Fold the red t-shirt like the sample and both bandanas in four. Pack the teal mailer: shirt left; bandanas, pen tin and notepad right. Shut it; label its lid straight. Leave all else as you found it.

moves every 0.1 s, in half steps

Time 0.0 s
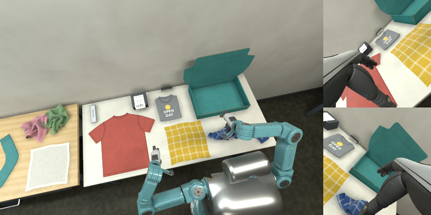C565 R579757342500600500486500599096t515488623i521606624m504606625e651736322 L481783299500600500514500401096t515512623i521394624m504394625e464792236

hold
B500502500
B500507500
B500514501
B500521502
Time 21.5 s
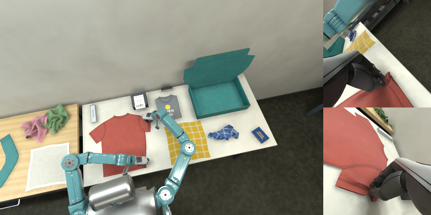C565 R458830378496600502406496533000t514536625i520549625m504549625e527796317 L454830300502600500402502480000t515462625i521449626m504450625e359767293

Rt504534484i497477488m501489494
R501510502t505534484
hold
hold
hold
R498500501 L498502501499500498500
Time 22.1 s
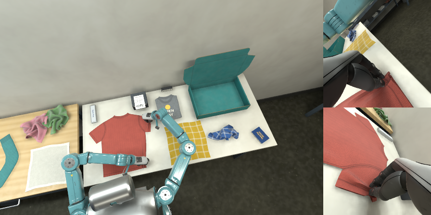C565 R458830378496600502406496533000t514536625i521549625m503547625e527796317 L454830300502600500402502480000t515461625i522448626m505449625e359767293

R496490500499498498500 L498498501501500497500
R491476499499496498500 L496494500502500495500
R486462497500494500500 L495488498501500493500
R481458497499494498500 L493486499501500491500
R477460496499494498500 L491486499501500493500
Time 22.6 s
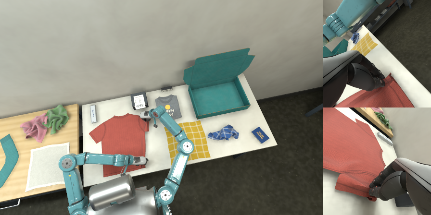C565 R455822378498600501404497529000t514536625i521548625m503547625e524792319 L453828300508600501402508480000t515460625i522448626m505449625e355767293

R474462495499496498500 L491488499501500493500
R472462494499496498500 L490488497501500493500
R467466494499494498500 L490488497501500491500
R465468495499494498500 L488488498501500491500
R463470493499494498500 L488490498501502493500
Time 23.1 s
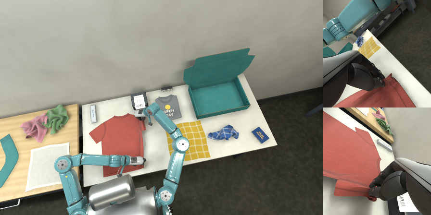C565 R447813376499600501403499524000t514536625i521548625m503547625e516787321 L450825299515599503403515481000t515460625i522448626m505449625e349768291

R462472492499494498500 L487490499501502493500
R459478490499496498500 L486492497501500493500
R458482491499496498500e464478508 L486492497501500493500
R456482492501494497500 L486494497501500493500
R456486492501494497500 L486496497501500493500
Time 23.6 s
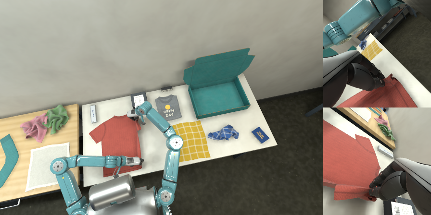C565 R435807374501600500402501519000t514536625i521548625m503547625e506782323 L447822298522598504404522482000t515460625i522448626m505449625e342769289

R455490490499496498500 L486496497501500493500
R453496491499496498500 L486498497501500491500
R453500491499494498500 L484498498501500491500e473506487
R453504491499494498500 L483500496501500493500
R455504490499494498500 L486500497501500493500
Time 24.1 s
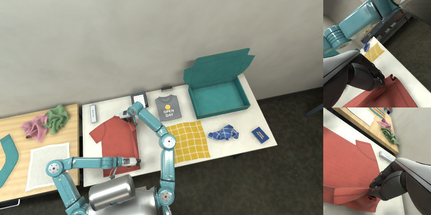C565 R423807371503600500401503515000t514536625i521548625m503547625e495780324 L443822298529596506406529482000t515460625i522448626m505449625e336771286

R455508490501494497500 L486502497501500493500
R454514493501496497500 L486504497501500493500
R456518492499496498500 L486506497501500493500
R459522490499494498500 L486506497501500491500
R462526492499494498500 L487508499501500491500
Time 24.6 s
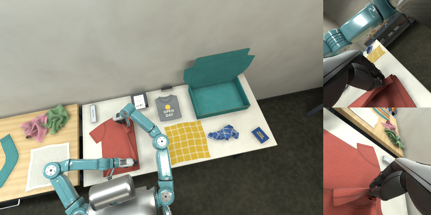C565 R412811369505600499401505510000t514536625i521548625m503547625e485781324 L440823297536593507409536482000t515460625i522448626m505449625e330776283

R463532493499494498500 L488510498501500493500
R465534493499494498500 L488512498501500493500
R470536495501494497500e473508496 L488512498501500491500
R474538495501494497500 L490512497501500491500
R479540496499494498500 L493512499501500493500
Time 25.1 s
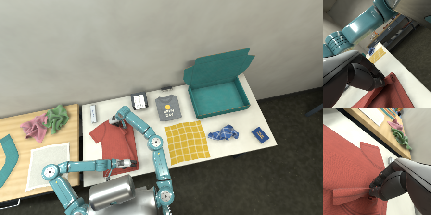C565 R404821367508600500400508504000t514536625i521548625m503547625e476784323 L437826296542590508411543483000t515460625i522448626m505449625e325782280

R483540496499496498500 L496512500501500493500
R488532498500496500500 L496510500501500493500
R493524499500496500500 L497508499
R497512499
hold
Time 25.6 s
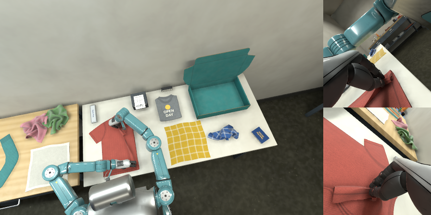C565 R401827367508600499400508501000t514536625i521548625m503547625e473788323 L436828296546588509413547483000t515460625i522448626m505449625e323787279

R500500500
hold
hold
R497504499500502500500 L493502499
R494508496499504498500 L488504498
R491512495499504498500 L484506498
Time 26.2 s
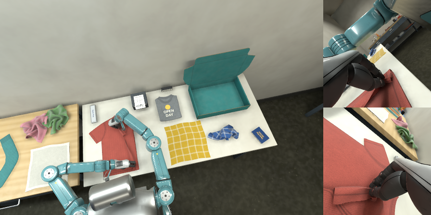C565 R401828366509600499400509503000t514536625i521548625m503547625e473789323 L435828296546588509413547483000t515460625i522448626m505449625e322786278

R492510497500504500500 L486506497
R496506500
L497500499
R500502500
hold
hold
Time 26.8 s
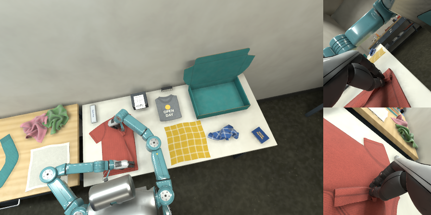C565 R400829366509600499400509504000t514536625i521548625m503547625e473789323 L433828296546589509413547483000t515460625i522448626m505449625e320786276

R497500497500502500500t505533485i497479489 L496500500t504467484i497523489
R491502495501504502500t503523490i498488494m501499497 L491498499t503478490i498514493m500503497
R488502492501506504500t502504497i500506500m501512500 L486496497501500502500t501499497i499495500m499491500
R485502489500506504500t501489500i501519500m500517501 L483494496t500514499i500485499m499485500e494470485
R483500485500506504500t502486500i503519500m501520501 L481496497500500504500t500517500i500483500m499483501e491466484
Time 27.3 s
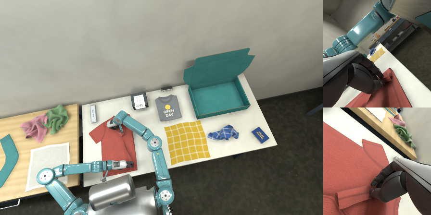C565 R397829364506600499401506509010t515534624i521559625m503560625e474790323 L430828295545589509413546483010t515465623i521440626m504439625e319782274

R481500486500508504500t502483501i502518500 L481494497t500518501i500484499m500487501
R481500486500508504500t500492500i500507500m501507500 L481496497498500505500t500508501i500493500m500494501
R481500484500508504500t500498500 L480496497498500505500t500502500i500499500m500499500
R481500484501508504500i500499500 L480496499499500507500
R481500484501508504500t500502500i500499500e504492500 L480496499t500499500e490494485
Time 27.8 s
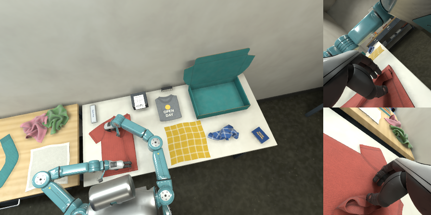C565 R392829360503600499401503516032t515523624i521570625m504570625e476791324 L425826294540591508410541483031t515476624i521430626m504430625e316778270

R483498485500510504500 L480496499499500507500
R486496486500510504500 L482494499499500507500
R490496487501508504500 L486494502499500507500
R493496488501506502500 L486492503499500507500
R494492490500506500500 L488488503497500510500
